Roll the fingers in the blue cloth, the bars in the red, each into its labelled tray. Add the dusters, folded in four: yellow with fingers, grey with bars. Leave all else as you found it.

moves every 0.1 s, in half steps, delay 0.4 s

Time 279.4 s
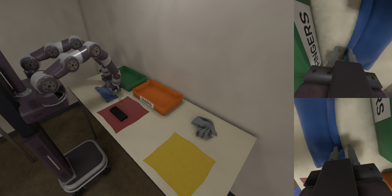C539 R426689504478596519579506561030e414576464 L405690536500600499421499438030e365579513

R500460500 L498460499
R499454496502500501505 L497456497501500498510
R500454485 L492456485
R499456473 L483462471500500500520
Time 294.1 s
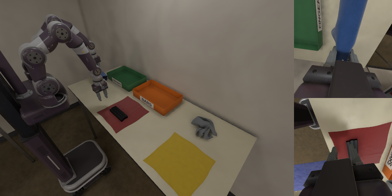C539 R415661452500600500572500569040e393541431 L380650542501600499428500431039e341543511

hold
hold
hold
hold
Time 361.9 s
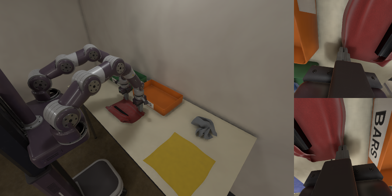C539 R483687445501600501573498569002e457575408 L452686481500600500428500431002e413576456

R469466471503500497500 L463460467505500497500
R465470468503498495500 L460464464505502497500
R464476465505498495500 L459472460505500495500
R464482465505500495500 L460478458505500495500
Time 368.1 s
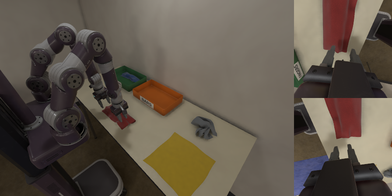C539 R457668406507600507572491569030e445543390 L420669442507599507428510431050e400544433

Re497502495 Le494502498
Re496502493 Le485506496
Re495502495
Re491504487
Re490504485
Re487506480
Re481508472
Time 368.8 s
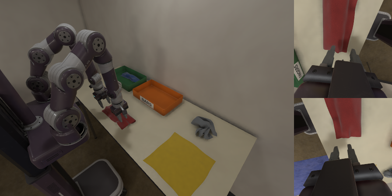C539 R458668406507600507572491569030e444543390 L420669442507599507428510431050e398545432

R501496498500500500505e475510462 L501498498500500500510
R521484491499500502500e488504451 L519494499498500501500e522496504
R548470482497500505500e498494437 L542490497495500505518e536496505
R573462474494500509500 L562492494494500507500
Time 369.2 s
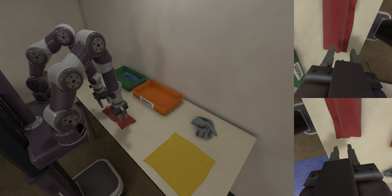C539 R457668406507600507572491569030e445543390 L420669442507599507428510431050e398545432

R577458467489498518500 L569494490494500507510
R561456473493498525500 L557492488494500507500
R541462486500498525500 L538494490495500505500
R522480496499498510504 L520496495495500503500
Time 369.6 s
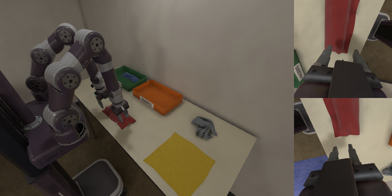C539 R463666404511599506572488568035e445542385 L426667442505600505428507431070e403545432

R507494496
R498498499498500499497
hold
hold
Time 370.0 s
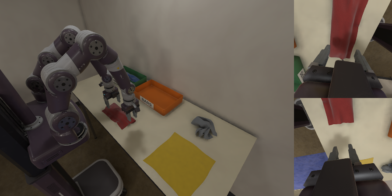C539 R474660399500600502572499569035e449541377 L437667440500600501428501431080e406547431

L499498498
R498498499
hold
hold
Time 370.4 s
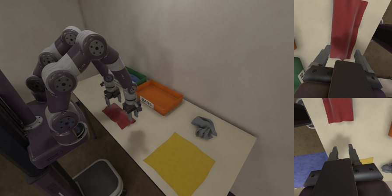C539 R476659399500600500572500569036e450541377 L438666440500600500428500431080e407547432

hold
hold
hold
L498498501
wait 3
L508522500500500500506
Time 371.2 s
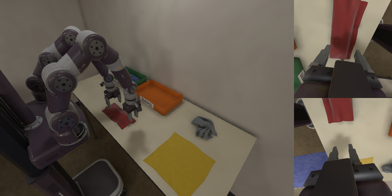C539 R476659399500600500572500569036e449541377 L438666440500600500428500431080e407547432

L516546502500500500512
L516554502
L512548501
L506544500
L502542501
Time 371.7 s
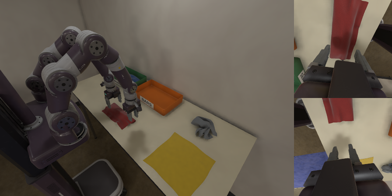C539 R475659399500600500572500569036e449541377 L438668441500600500428500431086e408549432

L500540500
L501536498
L501528498
L499522498
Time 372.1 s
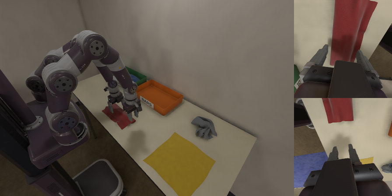C539 R476659399500600500572500569036e449541377 L442679441499600500428499431092e414558433

L498518499
L498512499
L498506499
hold
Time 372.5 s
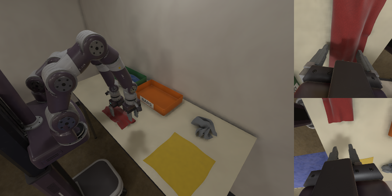C539 R476659399500600500572500569036e449541377 L442687441499600500428499431092e418565434

hold
hold
L498498499501500498492
hold
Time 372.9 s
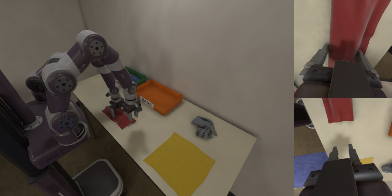C539 R476659399500600500572500569036e449541377 L442690441499600500428499431092e419567434

hold
L498498501500500500497
hold
hold
hold
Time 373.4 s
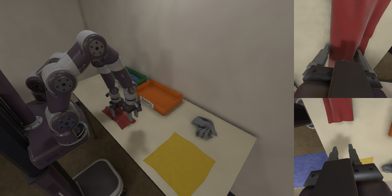C539 R476659399500600500572500569036e449541377 L442690441500600500428500431084e418567434

L498498499500500500492
hold
L498500499500500500497
hold
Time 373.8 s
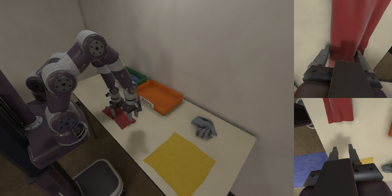C539 R476659399500600500572500569036e449541377 L442690441500600500428500431081e418567434

hold
hold
L498498499500500500492
hold
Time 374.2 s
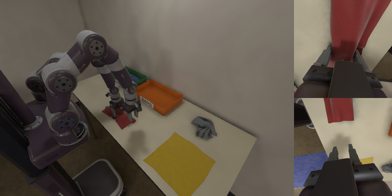C539 R476659399500600500572500569036e449541377 L442690441500600500428500431070e418567434

L498498499500500500497
hold
L498500499501500498492
hold
hold
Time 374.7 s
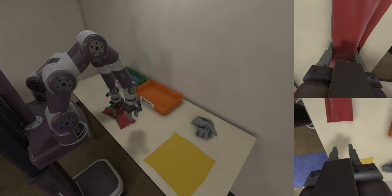C539 R476659399500600500572500569036e449541377 L442690441499600500428499431062e419567434

hold
L498498499
hold
hold
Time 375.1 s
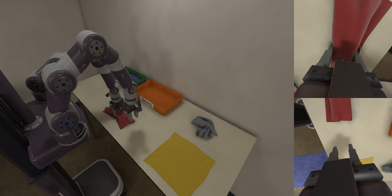C539 R476659399500600500572500569036e449541377 L442690441500600500428500431062e419567434

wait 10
L498496499
L498492499
L498486499
L498480499
L498472501
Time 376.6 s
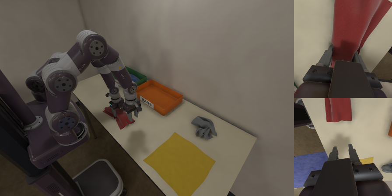C539 R476659399500600500572500569036e449541377 L442690441500600500428500431062e418567434

L499462504
L498456506
L498450508
L498448514
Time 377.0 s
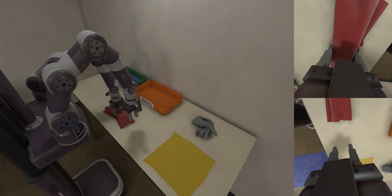C539 R476659399500600500572500569036e449541377 L442687441500600500428500431062e418565434

L498448522
L495446534
L492446544
L490450551
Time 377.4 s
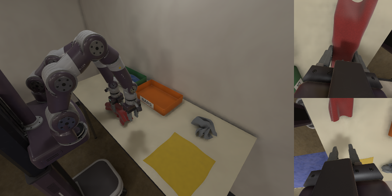C539 R476659399500600500572500569036e449541377 L442678442500600500428500431062e414559434

L488456553
L486464558
L485470564
L483472572
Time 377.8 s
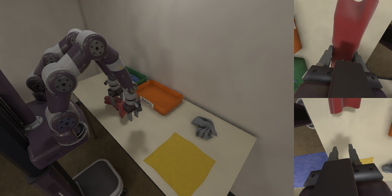C539 R476659399500600500572500569036e449541377 L442668450500600500428500431062e408551437

L481474578
L479476579
L478482573
L483488555
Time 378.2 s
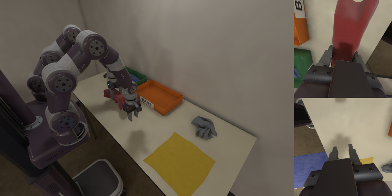C539 R476659399500600500572500569036e449541377 L439661463500600499428500431062e402547443

L490492539
L495494519
hold
hold
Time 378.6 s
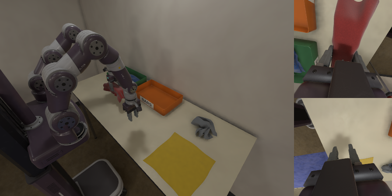C539 R476659399500600500572500569036e449541377 L435657479500600499428500431062e398547451

hold
hold
hold
hold
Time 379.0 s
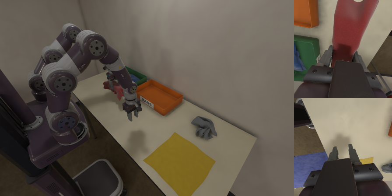C539 R476659399500600500572500569036e449541377 L434656482500600500428500431062e397548453

hold
B501499500
B502498500
B503496500
B504495500
B504495500
B505494500
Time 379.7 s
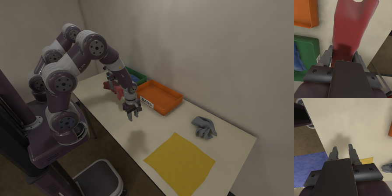C539 R476659399500600500572500569036e450541377 L435656482500600500428500431062e397548453

B506493500
B507492500
B507492500
B507492500
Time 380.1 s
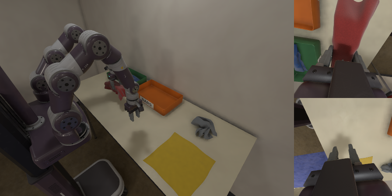C539 R478659399500600500572500569036e452541377 L437657482500600500428500431062e399548453

B507492500
B507492500
B506492500
B506493500
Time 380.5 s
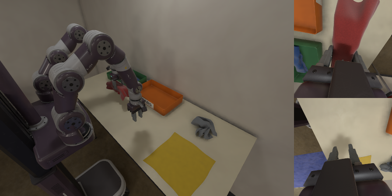C539 R483659398500600500572500569036e456541377 L441657482500600500428500431062e403548452

B506493500
B505494500
B504495501
B503496501
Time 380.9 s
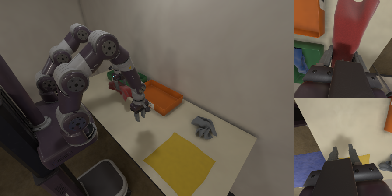C539 R487659398500600500572500569036e460541376 L446656481500600500428500431062e407548452

B503497500
hold
hold
B500499500
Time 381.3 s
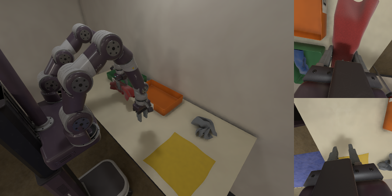C539 R490659398500600500572500569036e464541376 L449656481500600500428500431062e411548452

L496496499 B501498500
B503497500
B504496500
B505494500
